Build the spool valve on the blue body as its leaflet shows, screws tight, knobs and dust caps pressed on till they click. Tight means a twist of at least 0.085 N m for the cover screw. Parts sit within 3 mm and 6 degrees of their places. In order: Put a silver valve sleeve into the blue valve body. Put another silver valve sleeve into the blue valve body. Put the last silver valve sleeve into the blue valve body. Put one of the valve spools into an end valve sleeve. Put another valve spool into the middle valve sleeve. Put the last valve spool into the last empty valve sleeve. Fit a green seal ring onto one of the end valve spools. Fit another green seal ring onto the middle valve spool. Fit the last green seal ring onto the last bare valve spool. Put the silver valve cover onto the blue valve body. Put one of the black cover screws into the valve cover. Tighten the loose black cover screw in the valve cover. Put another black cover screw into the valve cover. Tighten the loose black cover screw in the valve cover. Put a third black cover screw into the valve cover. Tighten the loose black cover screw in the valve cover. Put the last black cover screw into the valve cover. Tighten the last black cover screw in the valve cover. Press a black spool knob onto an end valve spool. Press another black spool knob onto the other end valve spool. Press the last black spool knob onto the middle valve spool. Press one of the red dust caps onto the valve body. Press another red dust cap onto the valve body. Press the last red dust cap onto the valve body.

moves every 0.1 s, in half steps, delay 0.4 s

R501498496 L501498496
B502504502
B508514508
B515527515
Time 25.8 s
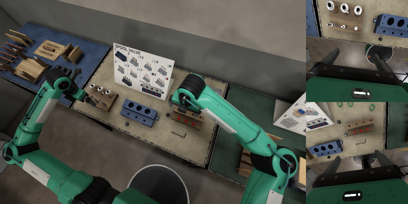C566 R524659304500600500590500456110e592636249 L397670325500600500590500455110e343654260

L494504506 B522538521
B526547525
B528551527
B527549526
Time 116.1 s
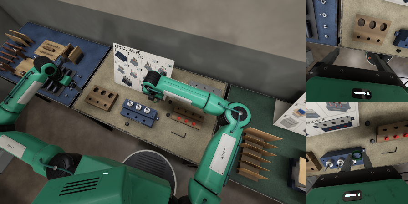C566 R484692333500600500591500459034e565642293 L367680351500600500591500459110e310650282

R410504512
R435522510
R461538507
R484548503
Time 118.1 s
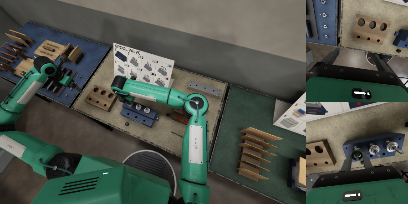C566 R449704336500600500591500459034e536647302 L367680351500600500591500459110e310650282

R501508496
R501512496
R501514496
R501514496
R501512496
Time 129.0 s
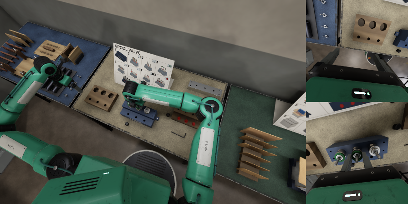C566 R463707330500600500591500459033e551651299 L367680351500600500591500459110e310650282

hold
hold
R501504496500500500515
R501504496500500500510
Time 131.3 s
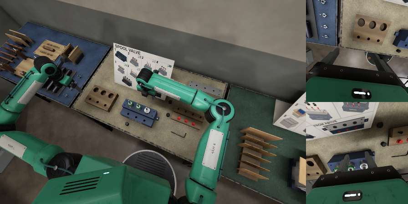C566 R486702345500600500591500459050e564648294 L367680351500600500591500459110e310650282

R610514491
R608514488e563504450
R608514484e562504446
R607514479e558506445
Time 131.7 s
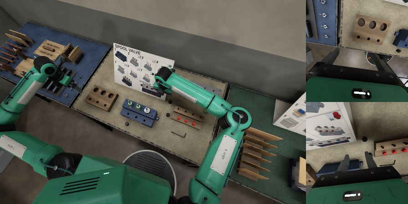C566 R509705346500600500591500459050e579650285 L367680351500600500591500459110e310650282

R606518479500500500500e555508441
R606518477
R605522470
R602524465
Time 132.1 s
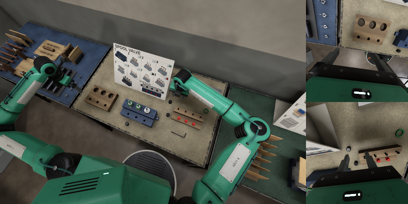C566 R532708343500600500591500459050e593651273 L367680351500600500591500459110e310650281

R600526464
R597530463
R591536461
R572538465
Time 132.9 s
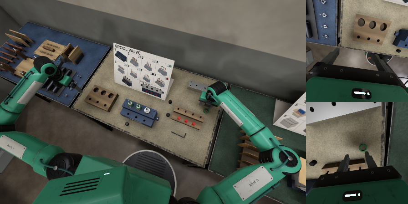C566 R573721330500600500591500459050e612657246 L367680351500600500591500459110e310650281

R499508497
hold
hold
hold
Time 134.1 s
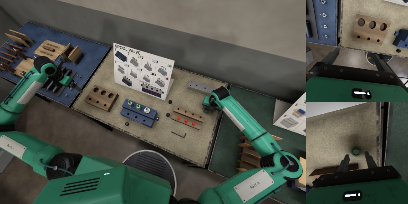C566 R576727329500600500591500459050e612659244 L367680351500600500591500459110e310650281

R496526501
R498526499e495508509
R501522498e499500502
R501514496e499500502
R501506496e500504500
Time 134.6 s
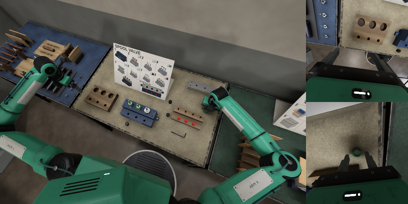C566 R575730329500600500591500459050e612661245 L367680351500600500591500459110e310650281

hold
R501500498500500500460
R501498498500500500460
R501500498500500500464
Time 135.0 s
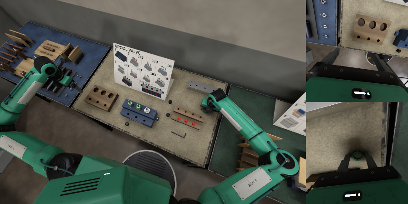C566 R575734329500600500591500459050e612661245 L367680351500600500591500459110e310650281

hold
R501496498
R501488498
R501478498
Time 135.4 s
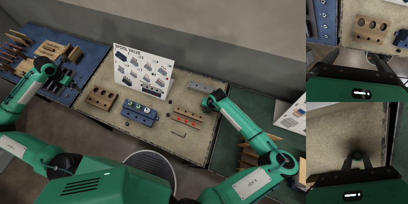C566 R575735329500600500591500459033e611661245 L367680351500600500591500459110e310650282

R501470498
R501466498
R501474498
R501484498
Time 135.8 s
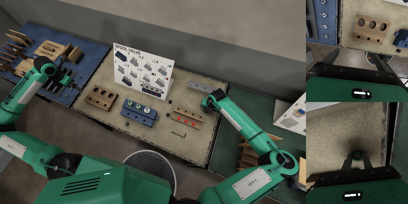C566 R575733329500600500591500459033e612660245 L367680351500600500591500459110e310650282

R501492498
hold
hold
hold
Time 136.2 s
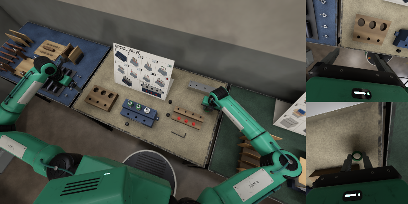C566 R575728329500600500591500459033e612658245 L367680351500600500591500459110e310650282

R478488496
R453476496
R427462495
R411454493
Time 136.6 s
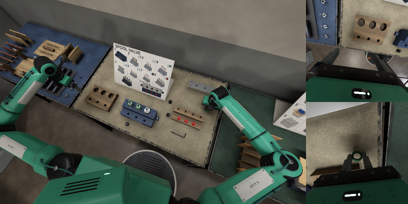C566 R575727329500600500591500459033e612658245 L367680351500600500591500459110e310650282

R400450494
R398454493
R396454492
R396454492e465480555
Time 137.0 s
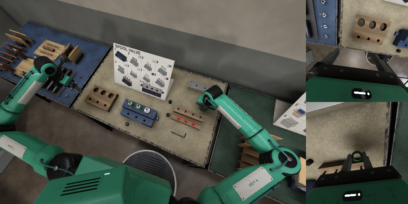C566 R561720328500600500591500459033e610656250 L367680351500600500591500459110e310650282

R397454490e462478558
R397456490e455474558
R397458490e450480561
R397458490e447478559
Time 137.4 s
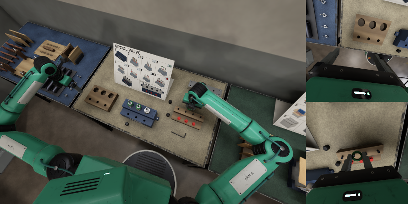C566 R538710327500600500591500459033e603653260 L367680351500600500591500459110e310650282

R395458490e440482561
R393462491502498501500e433482561
R393460491
R395466490
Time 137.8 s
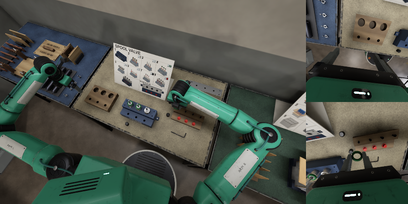C566 R516701326500600500591500459033e593647273 L367680351500600500591500459110e310649281

R398472493 L501498496
R406482496
R428504493
R453526494
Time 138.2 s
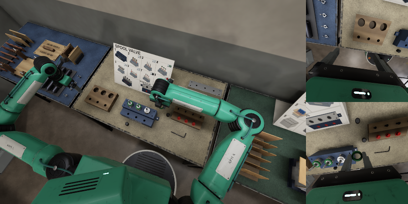C566 R493694324501600501592500460033e578643286 L367680351500600500591500459110e310649281

R479544494
R495548496
R503540497
R503526499
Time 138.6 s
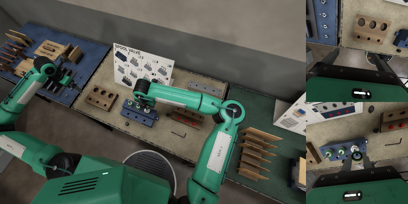C566 R477694323501600501592500460033e565643293 L367680351500600500591500459110e310650281

R501512498
R501506496
hold
hold
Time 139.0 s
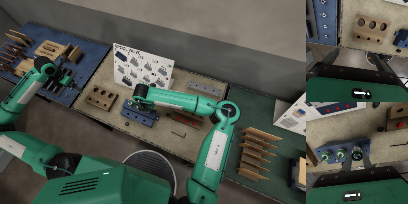C566 R476703323500600501592500460033e565647294 L367680351500600500591500459110e310649281

hold
hold
R500502500
R501508503498500499500
R502514501
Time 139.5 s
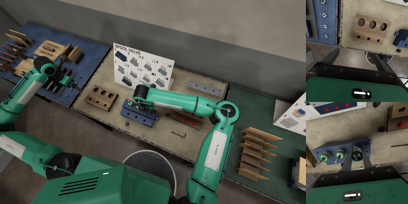C566 R476704323500600501592500460033e565648294 L367680351500600500591500459110e310649281

R503516499
R501514498
R501510498
R501508496
R501506496
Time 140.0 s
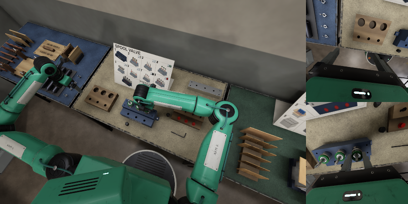C566 R476706324500600500592499460033e564650294 L367680351500600500591500459110e310649281

hold
hold
R501502498500500500514
R501502498500500500510
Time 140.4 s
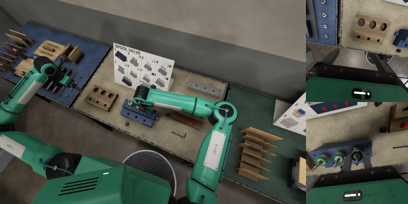C566 R476709324500600500592500460033e564651294 L367680351500600500591500459110e310649281

hold
hold
R501486496
R501466496
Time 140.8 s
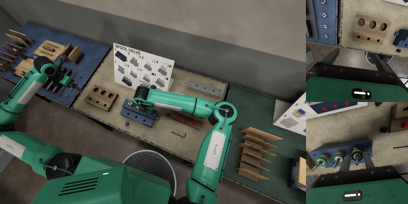C566 R476709324500600500592500460046e564651294 L367680351500600500591500459110e310650281

R513456500500502500533
R531460509500504500500
R556476520500512500500
R579494533500524500500
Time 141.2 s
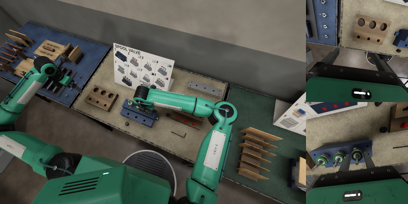C566 R476706324500600500592500460043e564649294 L367680351500600500591500459110e310649281

R595506539500536500500
R598512540500544500500e553502466
R598514540500548500500
R598514540500550500500
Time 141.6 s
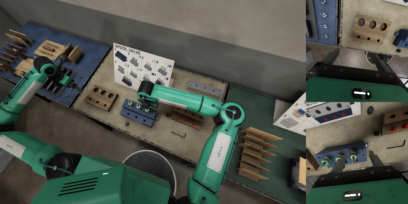C566 R487701328500600500587500451076e572647290 L367680351500600500591500459110e310649281

R600514541500550500500
R600514541501550498500
R598512540503550499500
R598510540503550499500
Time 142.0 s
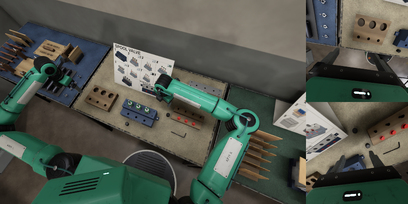C566 R508704338500600500566500425076e583648282 L367680351500600500591500459110e310650281

R598510540500550500500
R598508540500550500500
R598508540501550498500
R601508539503548499500
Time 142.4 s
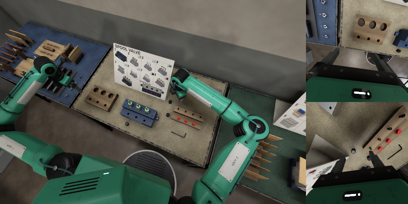C566 R529707347500600500533500406076e590650276 L367680351500600500591500459110e310650281

R601508539502548501500
R599508538500550500500
R595510539501544498500
R588514538501534498500
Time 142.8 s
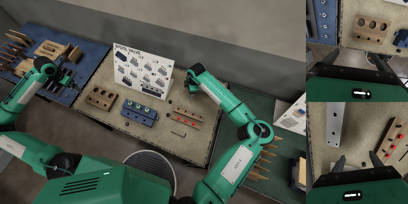C566 R550709356500600500497500400076e593651273 L367680351500600500591500459110e310650281

R570522530503522499500
R544530518503510499500
R523530508
R508522503500500500500
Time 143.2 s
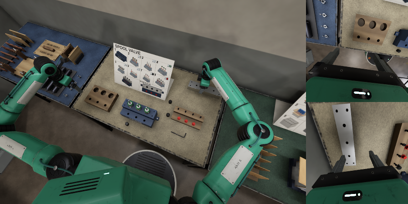C566 R570712365500600499465499406076e592653274 L367680351500600500591500459110e310650281

R501512498
R501506498
R501504498
hold
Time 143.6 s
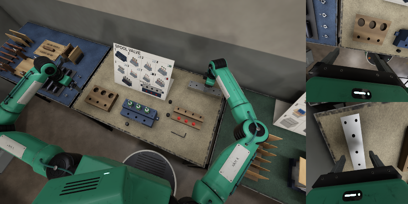C566 R577718368500600500461500408076e591656275 L367680351500600500591500459110e310650281

hold
hold
R499510497
R497524497
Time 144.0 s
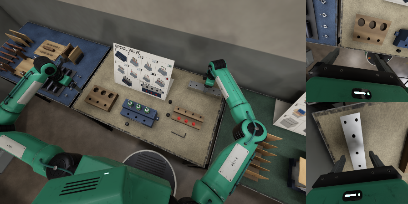C566 R577719368500600500461500408076e590656276 L367680351500600500591500459110e310650281

R496536499
R500538500
R501532498
R499524496
R499516497
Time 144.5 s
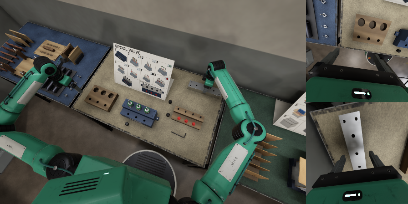C566 R576723368500600500461500408076e590659276 L367680351500600500591500459110e310650281

R501510498
hold
hold
R501500496502500501460
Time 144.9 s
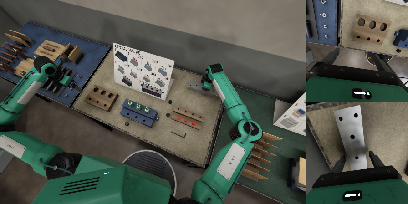C566 R576730368500600500461500408076e589662276 L367680351500600500591500459110e310650281

R501500496502500501460
R501498498500500500460
R501498498500500500460
R501496498500500500490
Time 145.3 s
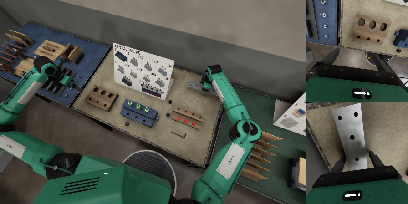C566 R576731368500600500461500408076e589662276 L367680351500600500591500459110e310650281

R501486498500500500490
R501472498500500500490
R501456498
R499448496
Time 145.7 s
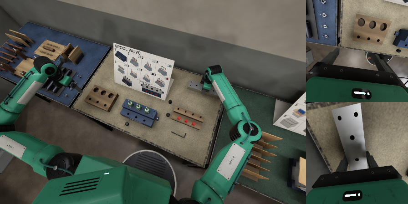C566 R576731368500600500461500408054e589662276 L367680351500600500591500459110e310650281

R499452496
R501468498
R501482498
hold
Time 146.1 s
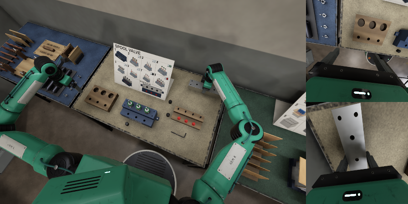C566 R576725368500600500461500408054e590659276 L367680351500600500591500459110e310650281

hold
hold
hold
hold
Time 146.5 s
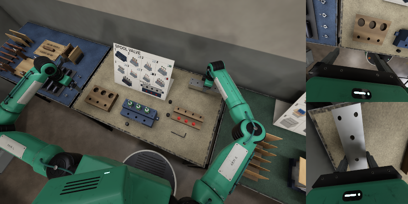C566 R576722368500600500461500408054e590658276 L367680351500600500591500459110e310650281

R501490496
hold
R499490496
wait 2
R488480481
R472468460e522482480
R453456441e533476467
R439450429e531476467 Le502500507
R426446428e525476471
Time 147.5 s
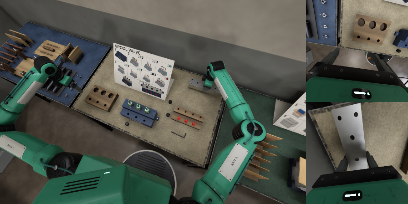C566 R576722367500600500461500408054e591657274 L367680351500600500591500459110e310650281

R420442433500500500500
R417450436
R413450441
R408450443
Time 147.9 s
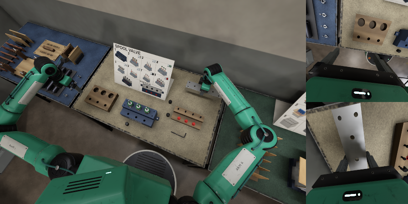C566 R565714355500600500461500408054e598652267 L367680351500600500591500459110e310650281

R405450446
R401452451
R399456455
R397460461e462476539
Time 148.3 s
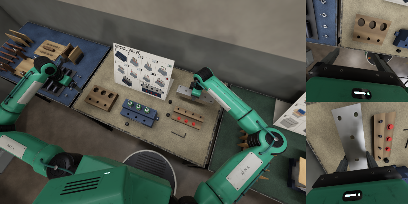C566 R547705343501600500460501408054e600648266 L367680351500600500591500459110e310650281

R396460464e456476544
R392460469500500500500e448478549
R391464473e438480554
R390468479e432478554
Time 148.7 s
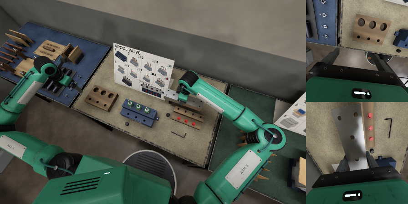C566 R526697333501600500460500408054e594644271 L367680351500600500591500459110e310650281

R390470486e425480554
R390472492e416486555
R391476496e411484551
R392484503e406486547
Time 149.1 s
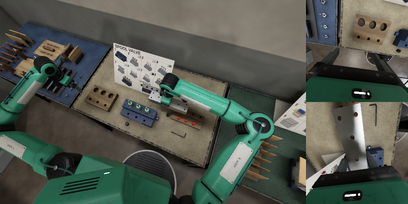C566 R503690327501600500460500408054e582639282 L367680351500600500591500459110e310650281

R397494509e406494542
R412508513e417504534
R436524513501502503500e438514524
R468538507
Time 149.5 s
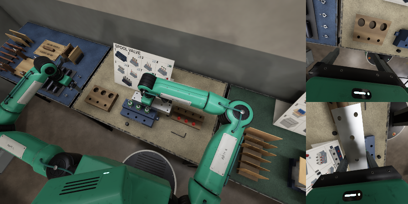C566 R480686327501600500460500408054e563636293 L367680351500600500591500459110e310650281

R494544500
R505534498
R505518498
R501506496
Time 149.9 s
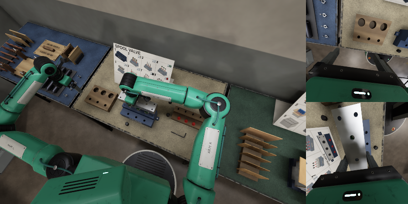C566 R462691330500600500459500409054e550638298 L367680351500600500591500459110e310650282

R499500496
hold
R503492499
hold
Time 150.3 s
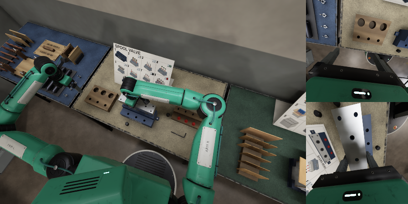C566 R462699330500600500459500409054e550642299 L367680351500600500591500459110e310650281

hold
R501496496
R501498498
R501500498
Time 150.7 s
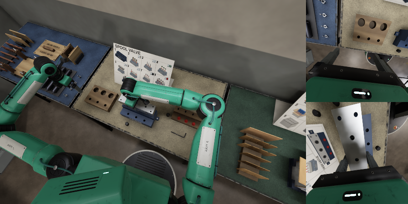C566 R462699330500600500459500409054e550642299 L367680351500600500591500459110e310650281

R501502498
R501502496
R501502496
R501500496
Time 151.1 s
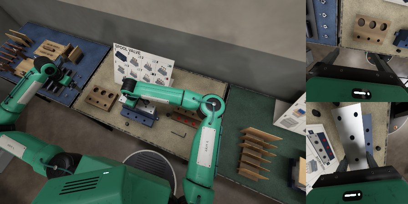C566 R462700330500600500459500409054e550643299 L367680351500600500591500459110e310650281

R501500496
hold
hold
hold
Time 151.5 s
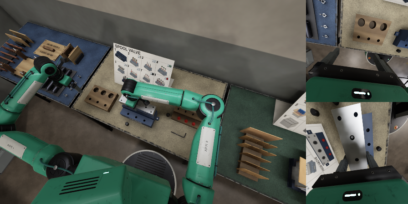C566 R462703330500600500459500409054e550644299 L367680351500600500591500459110e310650281

R501502496
R501512498
R501516498
R501516498
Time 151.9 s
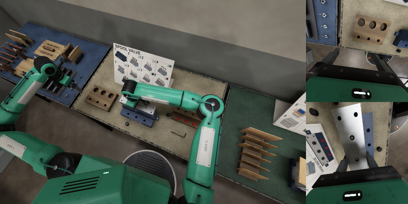C566 R462703330500600500459500409054e550644299 L367680351500600500591500459110e310650281

R501514496
R501512496
R501506496
R501500496
